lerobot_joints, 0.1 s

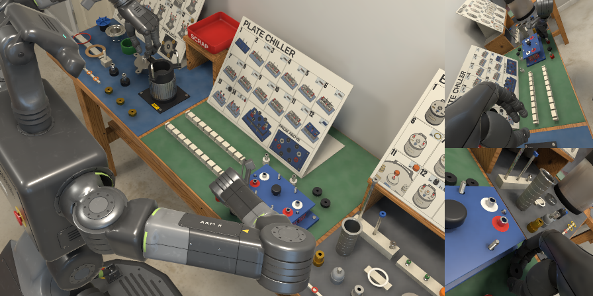R joints 99 54 -124 127 46 -91 139, 390 -302 18, 0 0 -100, 55 -84 0, 18, tips 15 30 124, 24 62 126, 6 63 125, -9 40 59, -21 39 54. L joints 94 73 -67 111 115 -77 -26, 402 265 264, 0 0 -100, -39 92 0, 14, tips 15 -32 124, 24 -61 126, 6 -61 125, -10 -40 66, -22 -40 59. Torso joints 251. Base. Camera -105 -747 1103, 41 53 -75, 79 -61 0
{"right_j1.pos": 99.1, "right_j2.pos": 54.4, "right_j3.pos": -124.5, "right_j4.pos": 127.3, "right_j5.pos": 46.4, "right_j6.pos": -91.5, "right_j7.pos": 138.7, "right_grip.pos": 19, "right_thumb_x.pos": 15.2, "right_thumb_y.pos": 29.8, "right_thumb_z.pos": 124.2, "right_index_x.pos": 24.2, "right_index_y.pos": 62.5, "right_index_z.pos": 125.6, "right_middle_x.pos": 6.4, "right_middle_y.pos": 63.0, "right_middle_z.pos": 125.3, "right_ring_x.pos": -9.5, "right_ring_y.pos": 39.9, "right_ring_z.pos": 59.4, "right_little_x.pos": -20.7, "right_little_y.pos": 39.3, "right_little_z.pos": 54.0, "left_j1.pos": 93.5, "left_j2.pos": 73.3, "left_j3.pos": -67.2, "left_j4.pos": 111.4, "left_j5.pos": 114.8, "left_j6.pos": -77.2, "left_j7.pos": -26.4, "left_grip.pos": 15, "left_thumb_x.pos": 14.7, "left_thumb_y.pos": -32.3, "left_thumb_z.pos": 124.2, "left_index_x.pos": 24.2, "left_index_y.pos": -61.1, "left_index_z.pos": 125.6, "left_middle_x.pos": 6.3, "left_middle_y.pos": -61.4, "left_middle_z.pos": 125.0, "left_ring_x.pos": -9.7, "left_ring_y.pos": -39.9, "left_ring_z.pos": 65.9, "left_little_x.pos": -21.8, "left_little_y.pos": -39.6, "left_little_z.pos": 59.2, "t1.pos": 250.9, "forward.pos": 0.0, "left.pos": 0.0, "turn_left.pos": 0.0}

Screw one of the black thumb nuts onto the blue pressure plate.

{"right_j1.pos": 99.4, "right_j2.pos": 54.5, "right_j3.pos": -124.2, "right_j4.pos": 127.4, "right_j5.pos": 46.7, "right_j6.pos": -91.6, "right_j7.pos": 138.5, "right_grip.pos": 3, "right_thumb_x.pos": 16.6, "right_thumb_y.pos": 45.9, "right_thumb_z.pos": 119.6, "right_index_x.pos": 22.7, "right_index_y.pos": 53.9, "right_index_z.pos": 123.1, "right_middle_x.pos": 6.1, "right_middle_y.pos": 54.8, "right_middle_z.pos": 122.3, "right_ring_x.pos": -10.4, "right_ring_y.pos": 40.0, "right_ring_z.pos": 57.9, "right_little_x.pos": -20.4, "right_little_y.pos": 39.6, "right_little_z.pos": 53.1, "left_j1.pos": 93.6, "left_j2.pos": 73.3, "left_j3.pos": -67.2, "left_j4.pos": 111.4, "left_j5.pos": 114.8, "left_j6.pos": -77.2, "left_j7.pos": -26.4, "left_grip.pos": 15, "left_thumb_x.pos": 14.7, "left_thumb_y.pos": -32.4, "left_thumb_z.pos": 124.2, "left_index_x.pos": 24.1, "left_index_y.pos": -60.9, "left_index_z.pos": 125.5, "left_middle_x.pos": 6.2, "left_middle_y.pos": -60.8, "left_middle_z.pos": 125.0, "left_ring_x.pos": -9.7, "left_ring_y.pos": -39.8, "left_ring_z.pos": 65.9, "left_little_x.pos": -21.7, "left_little_y.pos": -39.6, "left_little_z.pos": 59.2, "t1.pos": 250.8, "forward.pos": 0.0, "left.pos": -0.1, "turn_left.pos": 0.0}
